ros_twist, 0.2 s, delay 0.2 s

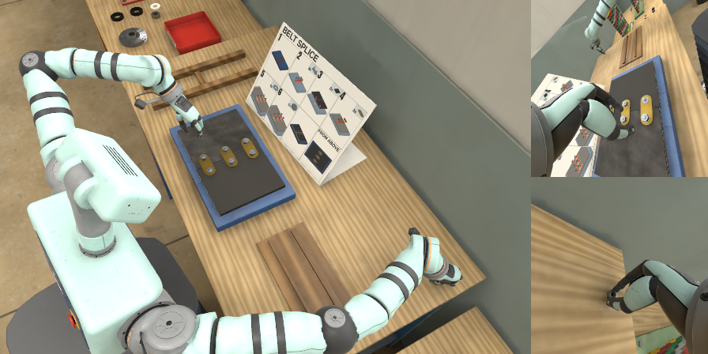R 719 -457 865, 0 0 -100, 70 -71 0, 5, tips 13 27 105, 13 52 106, 5 37 60. L 427 247 1000, 0 -1 -100, -43 90 -1, 17, tips 13 -19 104, 13 -61 105, 5 -37 62. Base. Camera 144 -471 1887, 33 44 -83, 80 -60 0

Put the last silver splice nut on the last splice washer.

right_twist: {linear: {x: 0.000, y: 0.000, z: 0.000}, angular: {x: 0.00, y: 0.00, z: 0.00}}
right_gripper: {position: 0.000}
right_thumb: {thumb_x: 0.000, thumb_y: 0.000, thumb_z: 0.000}
right_index: {index_x: 0.000, index_y: 0.000, index_z: 0.000}
right_middle: {middle_x: 0.000, middle_y: 0.000, middle_z: 0.000}
left_twist: {linear: {x: -0.002, y: 0.000, z: 0.001}, angular: {x: 0.00, y: 0.00, z: 0.00}}
left_gripper: {position: 0.017}
left_thumb: {thumb_x: 0.000, thumb_y: 0.000, thumb_z: 0.000}
left_index: {index_x: 0.000, index_y: 0.000, index_z: 0.000}
left_middle: {middle_x: 0.000, middle_y: 0.000, middle_z: 0.000}
cmd_vel: {linear: {x: 0.000, y: 0.000}, angular: {z: 0.00}}
